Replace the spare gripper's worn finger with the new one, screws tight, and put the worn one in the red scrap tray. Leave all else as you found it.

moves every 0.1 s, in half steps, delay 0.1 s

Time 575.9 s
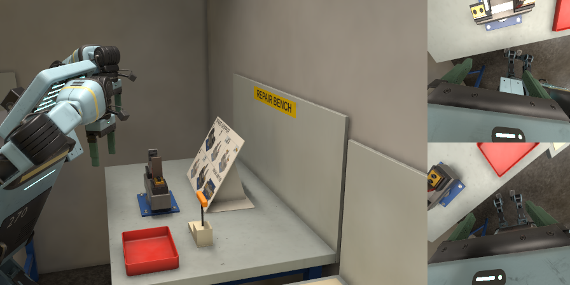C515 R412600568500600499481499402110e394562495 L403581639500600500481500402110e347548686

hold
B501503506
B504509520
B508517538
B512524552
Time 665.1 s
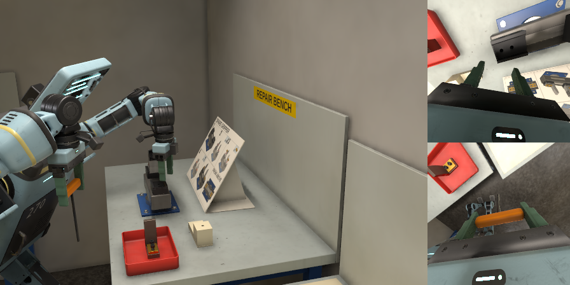C515 R408600499500600500489500401089e361581448 L454630613501600499523500597060e425576685

L517500604501448502500
L517500604502448499500
L515500605502450499500
L514500603500450500500
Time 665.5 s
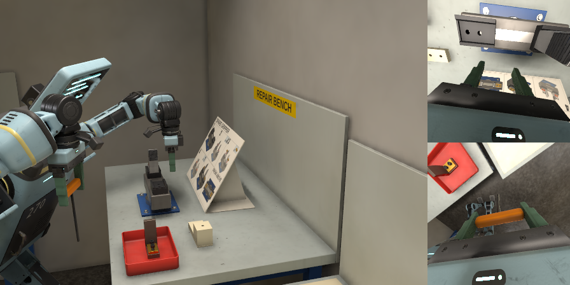C515 R408601499500600500489500401089e361581448 L457630636500600500484500599060e416583701

L515500605500450500500
L515500605503450501500
L515500605503448501500
L517500604500448500500
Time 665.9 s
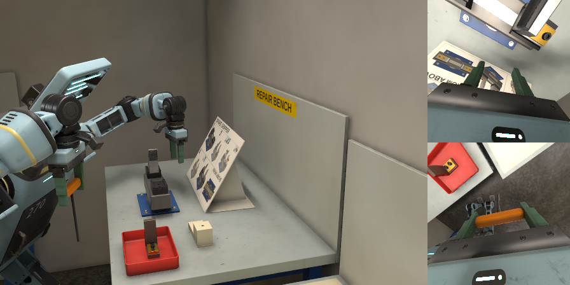C515 R408600499500600500489500401089e361581448 L460630656500600500453501588060e406590711

L515500605500450500500
L515500605502450499500
L516500603502450499500
L517500604502450499500
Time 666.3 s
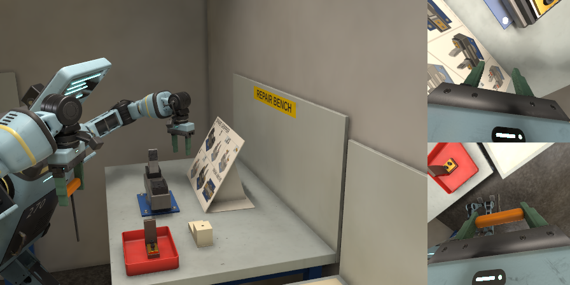C515 R408600499500600500489500401089e361581448 L463630682500600500420500560060e398595717

L514500603502450499500
L515500605502448499500
L515500605500448500500
L515500605500450500500
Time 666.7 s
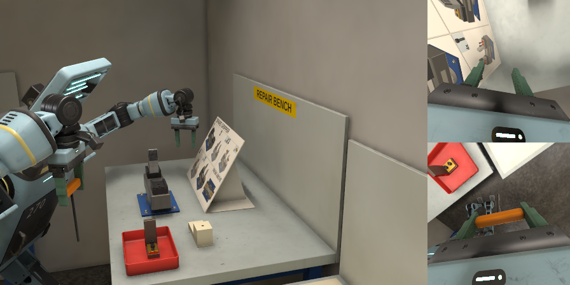C515 R408600499500600500489500401089e361581448 L467630704500600500403500525060e395598720

L516504603503450501500
L516514598503450501500
L515526592502452499500
L512534576504458498500
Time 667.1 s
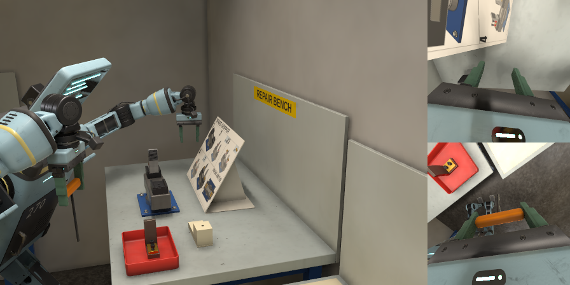C515 R408600499500600500489500401089e361581448 L470631727499600499401499487060e397598719

L510536561504466498500
L508530547502474499500
L506522532502482499500
L505510515502490499500
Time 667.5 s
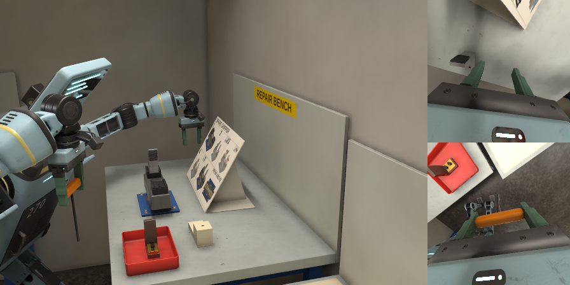C515 R408600499500600500489500401089e361581448 L471639741499600500408499461060e400599717

hold
hold
hold
B504504500
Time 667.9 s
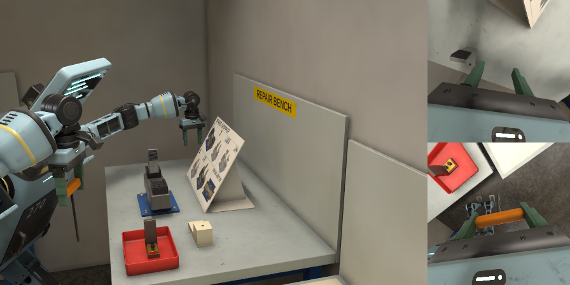C515 R408600499500600500489500401089e361581448 L472640743499600500410500456060e401599716

B512511501
B521519501
B528526501
B531528501
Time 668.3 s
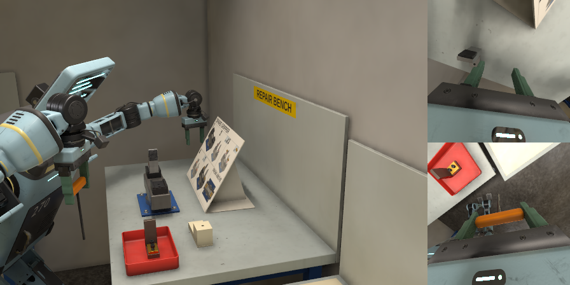C515 R411600501501600500490500401089e367581451 L475639745500600501410500456060e406599720

B529526502
B523521502
B513513501
hold
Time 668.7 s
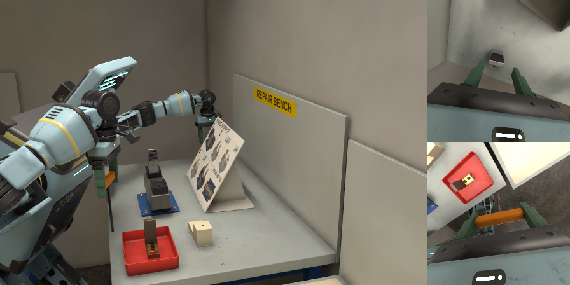C515 R428601510500600500490500400089e382581460 L490640755499600500410500456060e420599729

hold
hold
hold
hold
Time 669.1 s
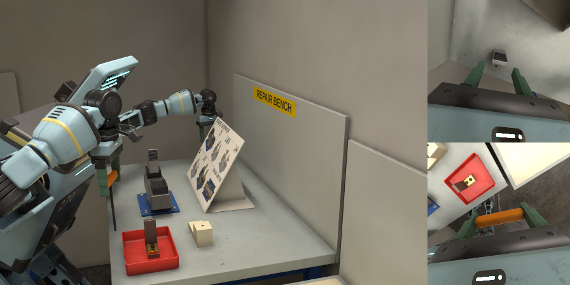C515 R429600511500600500490500400089e383581461 L491639756500600501410500456060e421599729

hold
hold
hold
hold
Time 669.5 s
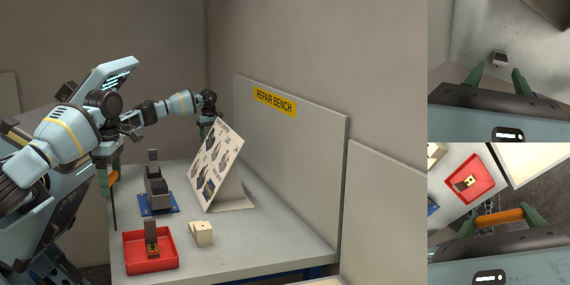C515 R429600512500600500490500400089e383581461 L491640756500600501410500456060e421599729

L500528496
L499556492499500498500
L498566495
L499560498
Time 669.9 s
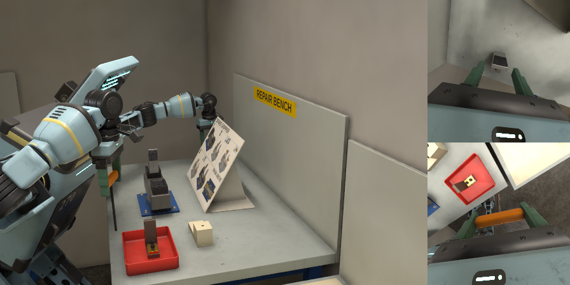C515 R429601512500600500490500400089e383581461 L492644756500600501410500456060e419601731

L501550497
L502536499
L500520500
hold
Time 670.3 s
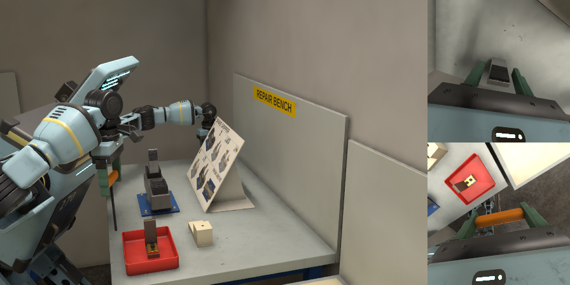C515 R429601512500600500490500400089e383581461 L492657755500600500410500456060e418604731

hold
hold
L500500500500500500460
L500500500500500500460
L500500500500500500460
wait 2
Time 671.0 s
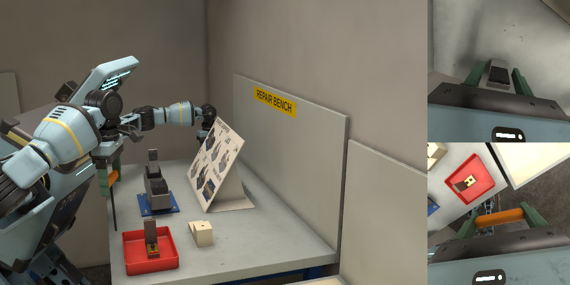C515 R429600512500600500490500400089e383581461 L491657755500600500410500456060e418605732

L500500500500500500460
L500500500500500500464
hold
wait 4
L500490500
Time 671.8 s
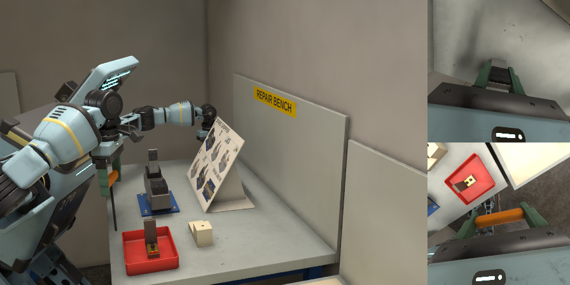C515 R429601512500600500490500400089e383581461 L491657755500600500410500456036e418605732

L500470500
L488452488500510500500
L465444467498526501500
L445446451498540501500
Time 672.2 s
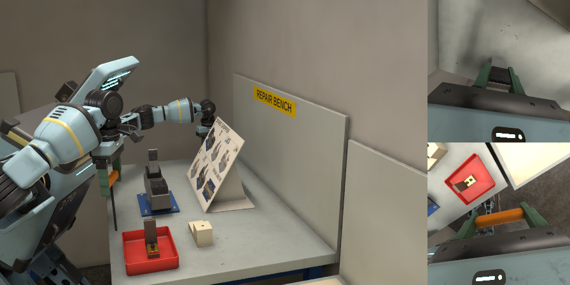C515 R429601512500600500490500400089e383581461 L490650753500600500408500461036e417604732

L432450438500550500500
L425454433500554500500
L425456431499556503500
L428458434499554503500
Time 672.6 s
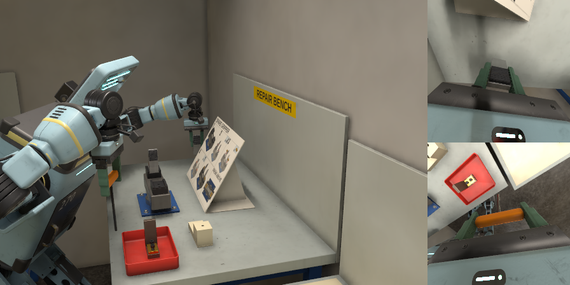C515 R429600512500600500490500400089e383581461 L475640740501600501400501497036e402607738

L434458438499550503500
L439462442499546503500
Re500500500 L447468452498538501500e469492505
Re500500500 L458474460498532501500e469480505
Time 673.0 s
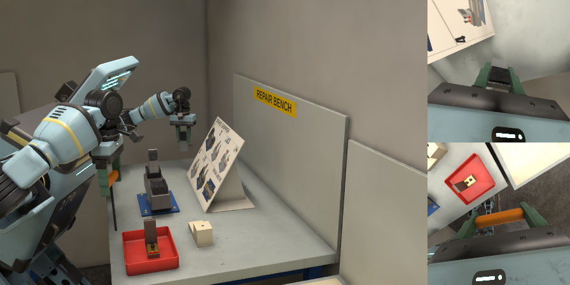C515 R429601512500600500490500400089e383581461 L461632727501600501405500532036e394610740

L459476464499530503500e472476502
L458474462498532501500e474480501
L446468450498540501500e465472501
L432460437500550500500e459468501
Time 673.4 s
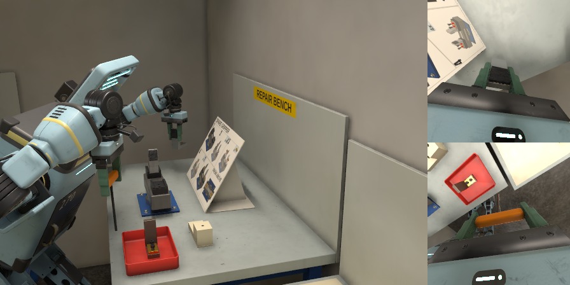C515 R429601512500600500490500400089e383580461 L452626719500600500416500554036e387606741

L425454433500554500500e460464499
L425452433498554501500e463462497
L425454431498556501500e469464494
L427456432498554501500e473466495
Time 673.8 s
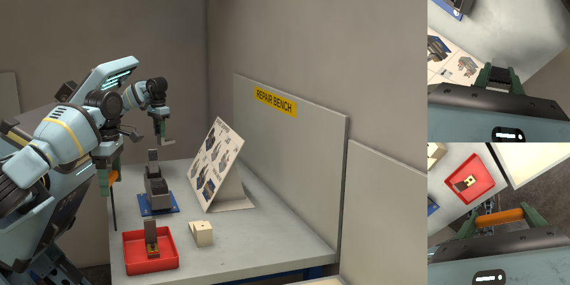C515 R429600512500600500490500400089e383581461 L436617705500600501444500583036e379599741

L425456431498554501500e475466494
L425454431498554501500e474456490
L425454433498556501500e464444483
L436456432498556501500e458430475
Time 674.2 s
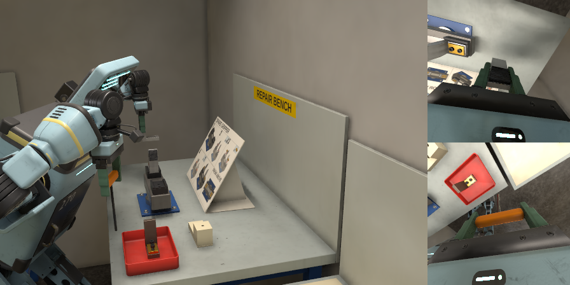C515 R429600512500600500490500400089e383581461 L420607690500600501481499598036e373590739

L470464428498560501500e476416467
L509474423498562501500e501402458
L547486426498560501500e521394449
L575494433497556499500e549406449
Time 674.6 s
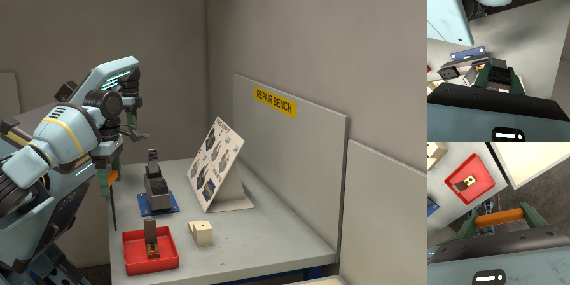C515 R429600512500600500490500400089e383581461 L416601674500600501526499597036e368572732

L589498435497554499500
L592498436497554499500
L592498436497554499500
L591498434497554497500
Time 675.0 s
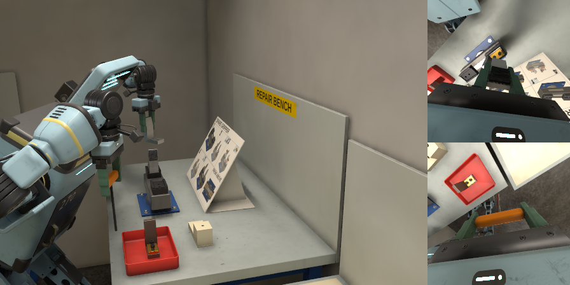C515 R429601512500600500490500400089e383581461 L434601660499600501563500578036e383554721

L591498434498552496500e592472445
L590498437499552498500e598490449
L583498445499548498500e595506459
L574498451497542499500e583512465
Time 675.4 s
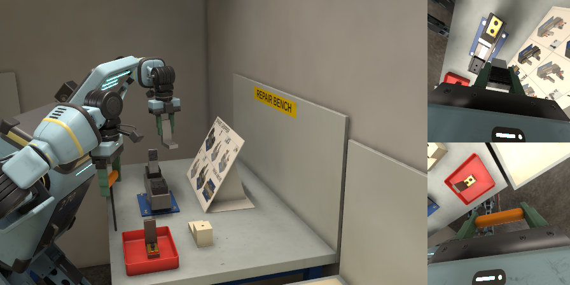C515 R429601512500600500490500400089e383581461 L453601646499600501588500547036e404548709

L559498460497534499500e566514470
L544498471499524498500e552516479
L527498483499514498500e530512489
hold
